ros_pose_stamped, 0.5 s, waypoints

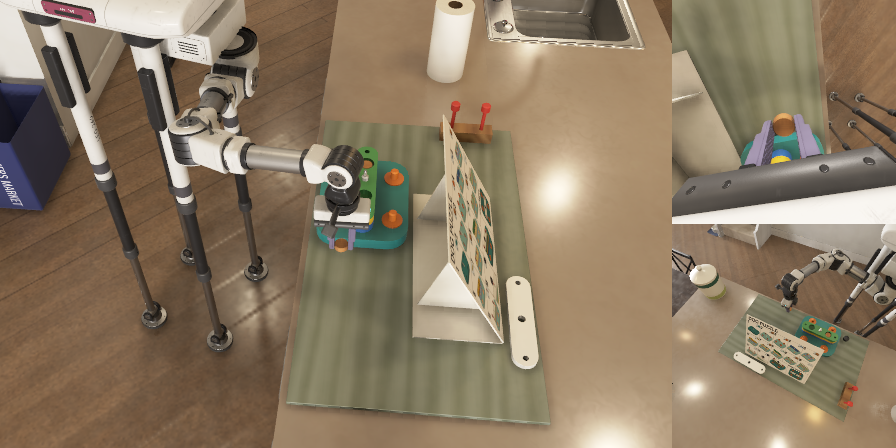R 662 -390 140, 0 0 -100, -97 -25 0, 29. Base. Camera 929 -1231 1226, -21 62 -76, 95 33 1
pose: {position: {x: 0.6620, y: -0.3896, z: 0.1405}, orientation: {x: 0.792, y: -0.610, z: 0.002, w: 0.001}}
gripper: {position: 0.0288}
base: {forward: 0.0000, left: 0.0000, turn_left: 0.000}

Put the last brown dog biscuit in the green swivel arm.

pose: {position: {x: 0.6612, y: -0.2576, z: 0.1602}, orientation: {x: 0.792, y: -0.611, z: -0.001, w: -0.001}}
gripper: {position: 0.0260}
